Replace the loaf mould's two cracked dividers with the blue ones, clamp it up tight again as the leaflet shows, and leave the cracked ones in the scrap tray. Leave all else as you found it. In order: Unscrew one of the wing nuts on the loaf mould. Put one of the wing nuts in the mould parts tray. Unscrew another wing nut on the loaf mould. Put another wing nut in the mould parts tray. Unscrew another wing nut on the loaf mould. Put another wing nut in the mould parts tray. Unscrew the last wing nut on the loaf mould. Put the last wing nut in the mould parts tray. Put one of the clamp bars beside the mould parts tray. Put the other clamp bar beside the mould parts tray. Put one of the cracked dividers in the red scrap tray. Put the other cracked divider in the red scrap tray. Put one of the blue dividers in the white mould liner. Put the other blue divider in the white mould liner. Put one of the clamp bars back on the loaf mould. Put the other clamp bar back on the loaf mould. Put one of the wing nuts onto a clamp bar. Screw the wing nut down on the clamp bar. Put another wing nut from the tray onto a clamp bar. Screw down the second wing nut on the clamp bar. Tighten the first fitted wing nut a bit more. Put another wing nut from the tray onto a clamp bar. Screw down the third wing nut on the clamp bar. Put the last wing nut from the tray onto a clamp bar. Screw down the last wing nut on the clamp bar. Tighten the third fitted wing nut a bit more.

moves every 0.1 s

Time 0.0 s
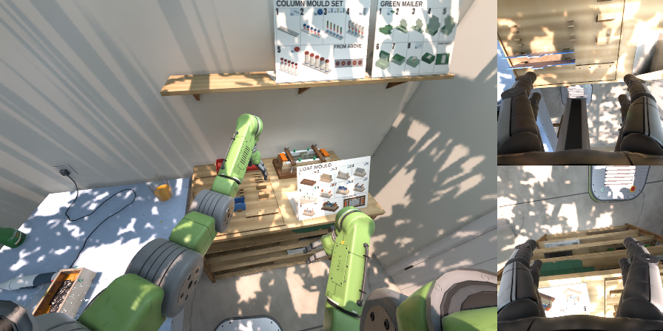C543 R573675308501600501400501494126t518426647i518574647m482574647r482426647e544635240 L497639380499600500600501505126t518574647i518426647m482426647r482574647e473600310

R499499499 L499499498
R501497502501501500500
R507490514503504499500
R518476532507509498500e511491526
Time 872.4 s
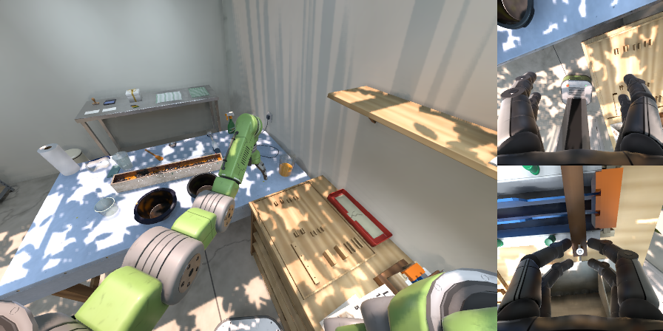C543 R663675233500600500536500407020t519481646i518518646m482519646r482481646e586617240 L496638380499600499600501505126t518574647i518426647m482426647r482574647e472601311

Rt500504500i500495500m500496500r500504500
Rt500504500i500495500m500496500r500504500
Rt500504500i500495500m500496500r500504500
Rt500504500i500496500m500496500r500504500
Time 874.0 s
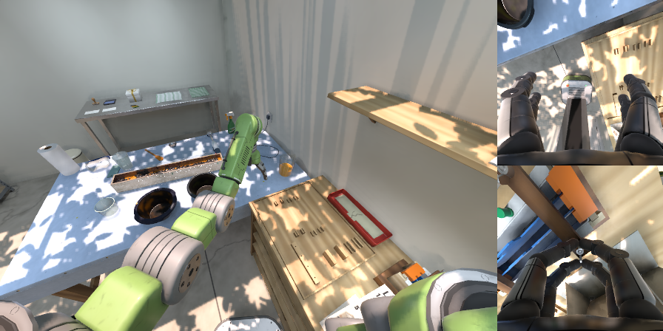C543 R663676234500600501468501405000t519491646i518506645m482508645r482494645e586620240 L496638380499600499600501505126t518574647i518426647m482426647r482574647e472601311

R499498499500548500500t500504498i500495498m500494498r500503499
R499499499500548500500i500496498
R499499498500548500500t500504498i500497498m500496498r500502499
R499499498500548500500t500503499i500498499m500497499r500501500
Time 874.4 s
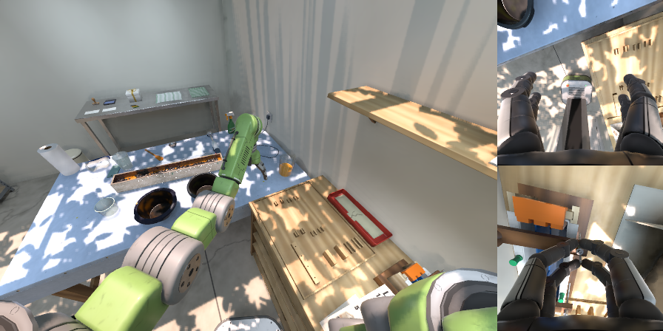C543 R663676233500600500415500447000t519490646i518506645m482508646r482493645e587623240 L496638380499600499600501505126t518574647i518426647m482426647r482574647e472601311

R499499498500548500500m500496498r500502499
R499499498500548500500t500505498i500496499m500494498r500504499
R499499498500548500500
R499499498500548500500i500497499m500495498r500503499
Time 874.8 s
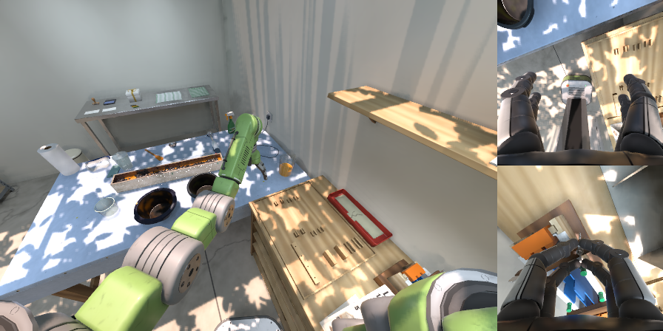C543 R663676233500600500401500514000t519490646i518506646m482509646r482493646e587625239 L496639380499600499600501505126t518574647i518426647m482426647r482574647e472601311

R499499498500548500500t500503499i500498499m500497499r500501499
R499499498500548500500i500500499m500498499
R498499498500546500500t500502499i500501500m500498499r500499500
R498499498500541500500t500501499m500499499
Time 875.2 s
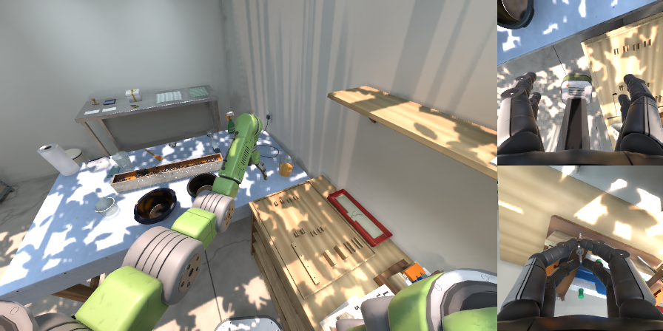C543 R663676233501600500431501573001t519491646i518507646m482510646r482492645e588628239 L496639380499600499600501505126t518574647i518426647m482426647r482574647e472601311

R498499499500535500500t500503499i500498500m500496499r500501500
R499499499500528500500t500504498i500495498m500493497r500504498
R499499499500521500500
R499499499500512500500
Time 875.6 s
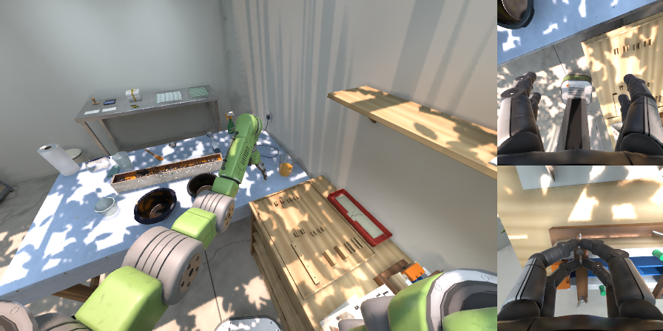C543 R663676233500600499463501593000t519491646i518506645m482509646r482493645e588629240 L496638380499600499600501505126t518574647i518426647m482426647r482574647e472601311

Rr500503499
Ri500495498m500493497r500504499
Rt499505498i500494497m500492497r500505498
Rt500504499i500495498m500493497
Rt500502499i500498499m500497499r500502499
Rt500499500i500501500m500501500r500499500
Rt500498500i500501500r500498500
Rt500498500i500502500m500502500r500498500
Rt500497500i500503500m500502500r500497500
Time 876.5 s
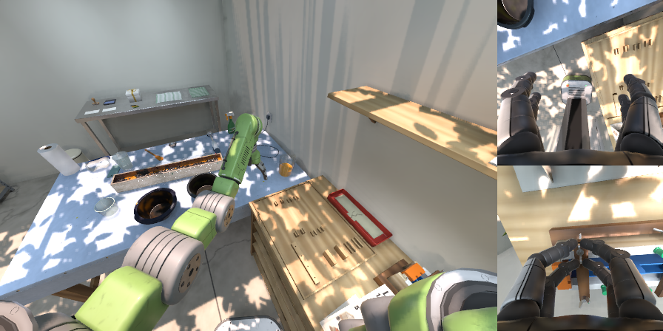C543 R663676233500600499464501593003t519489646i518508646m482511646r482492645e588630240 L496638380499600499600501505126t518574647i518426647m482426647r482574647e472601311

Rt500495500i500505500m500505500r500495500
Rt500490501i500512501m500510501r500488501
Rt500489500i500514501m500512500r500487501
Rm500509500r500489501
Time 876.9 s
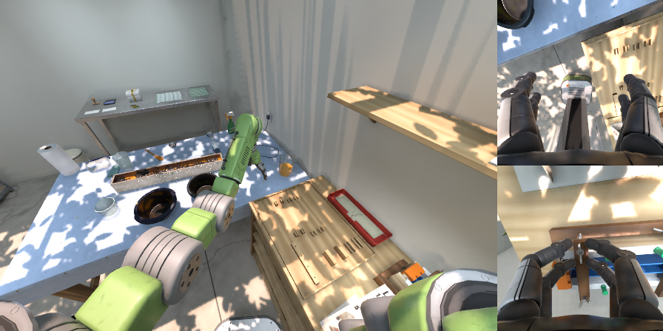C543 R663675233500600499464501593022t519480647i518518646m482519647r482482646e588629240 L496638380499600499600501505126t518574647i518426647m482426647r482574647e472601311

Rt500496500
Ri500503500
R499499499500499500500
R499499499500486500500t500499500m500501500
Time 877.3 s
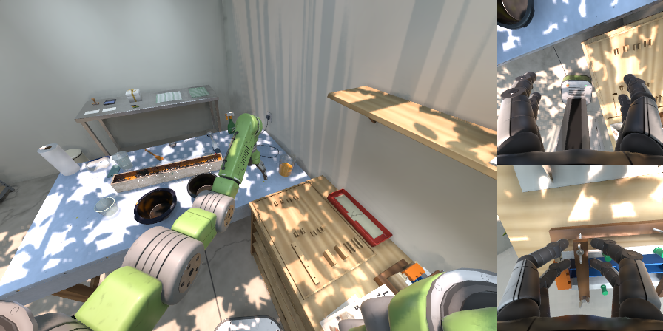C543 R663676233500600499463501593032t519476646i518524647m482524646r482476646e588629240 L496638380499600499600501505126t518574647i518426647m482426647r482574647e472601311

R499499499500469500500
R499499499500455500500
R499499499500447500500
R499499499500443500500
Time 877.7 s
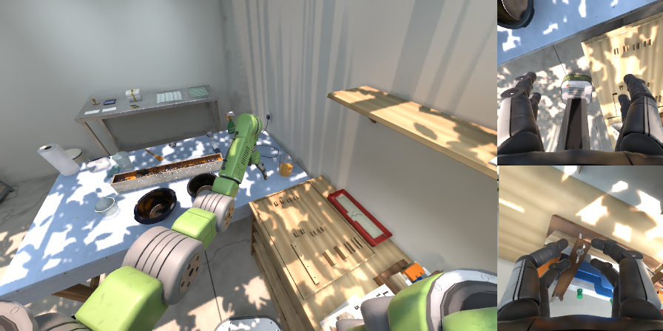C543 R663676233500600499418501557033t519475646i518524647m482525646r482476646e588628240 L496638380499600499600501505126t518574647i518426647m482426647r482574647e472601311

R499499499501442500500
R498499499501442500500
R499499498500443500500
R499499498500443499500
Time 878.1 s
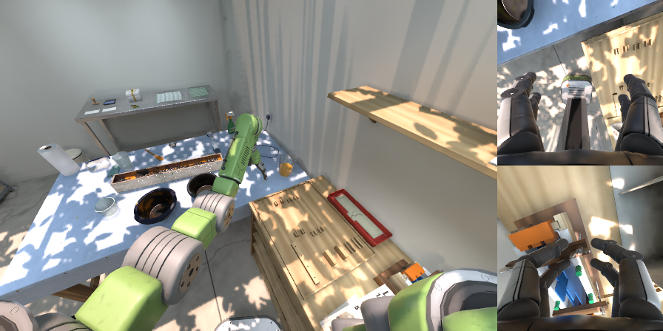C543 R664675233500600500403500478033t519475646i518524647m482525646r482476646e587625240 L496638380499600499600501505126t518574647i518426647m482426647r482574647e472601311

R499499499500442500500
R498499499500442500500
R499499499500442500500
R499500499500443500500
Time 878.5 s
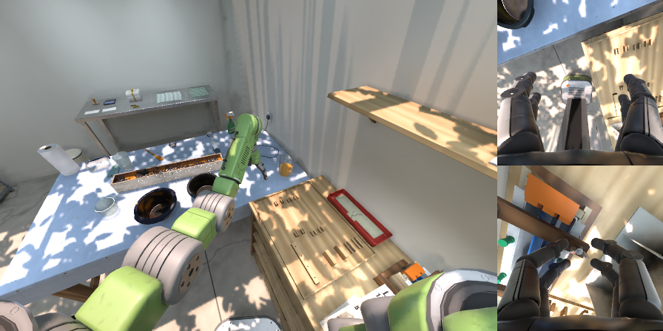C543 R663676233500600500452500412033t519475646i518524647m482525646r482476646e587622240 L496638380499600499600501505126t518574647i518426647m482426647r482574647e472601311

R499499499501443500500e499489500
R499499499501447500500
R499499499500454499500
R499499499500470499500
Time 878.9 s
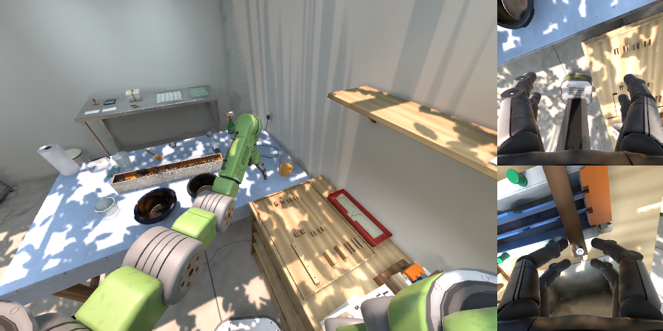C543 R663676233500600500525500403033t519475646i518524647m482525646r482476646e586618240 L496638380499600499600501505126t518574647i518426647m482426647r482574647e472601311

R499499499500487500500
hold
hold
Rt500501500i500498500m500499500r500501500
Rt500504500i500495500m500496500r500505500
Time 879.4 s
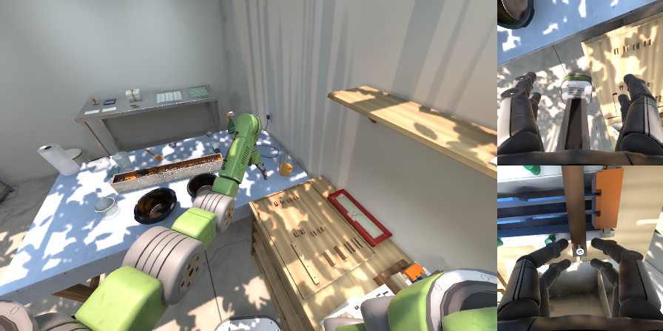C543 R663676233500600500536500407033t519475646i518524647m482525646r482476646e586617240 L496638380499600499600501505126t518574647i518426647m482426647r482574647e472601311

hold
Rt500504500i500495500m500496500
Rt500504500i500495500m500496500r500505500
Rt500504500i500495500m500496500
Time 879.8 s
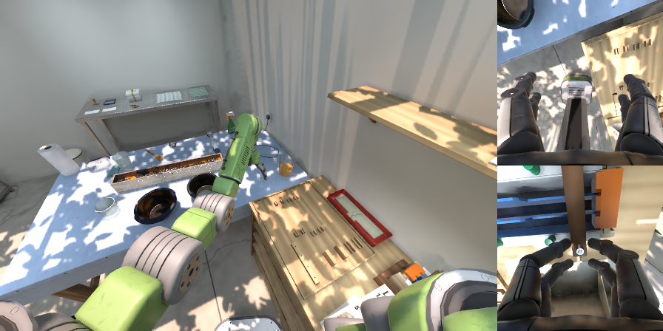C543 R663676233500600500536500407022t519480646i518518647m482520646r482481646e586617240 L496638380499600499600501505126t518574647i518426647m482426647r482574647e472601311

Rt500504500i500495500m500496500r500505500
Rt500504500i500495500m500496500r500505500
Rt500504500i500495500m500496500r500505500
Rt500504500i500496500m500496500r500505500
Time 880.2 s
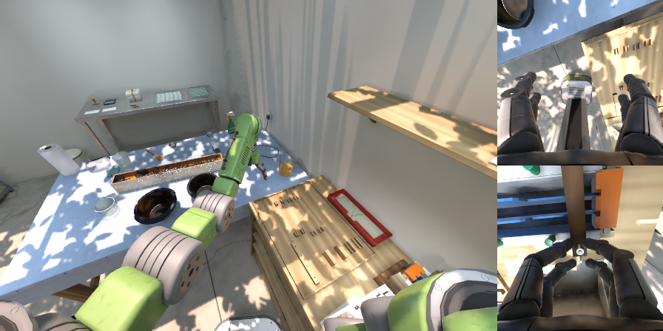C543 R663676233500600500536500407011t519485646i518513647m482515646r482487646e586617240 L496638380499600499600501505126t518574647i518426647m482426647r482574647e472601311

Rt500504500i500497500m500496500
Rt500504500m500496500
Rt500502499i500495498m500496498r500504498
Rt499500500i500499500m500499500r500501500
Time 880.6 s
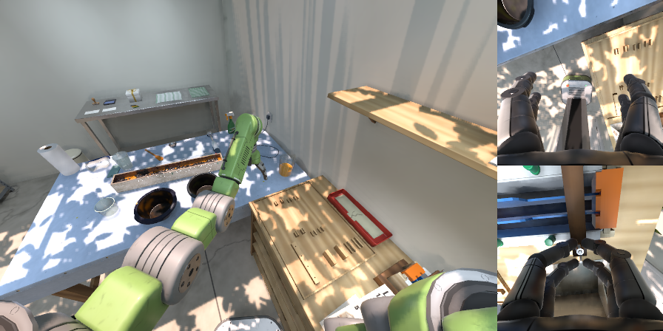C543 R663676233500600500536500407004t519490646i518509646m482511646r482491646e586617240 L496638380499600499600501505126t518574647i518426647m482426647r482574647e472601311

Rt500501499i500498499m500498499r500502499
R499499499500506500500t500505499i500494498m500494498r500506498
R498499499500513500500t500508497i500489495m500489495r500511495
R498499499500522500500t500509497i500489495m500488495r500511495
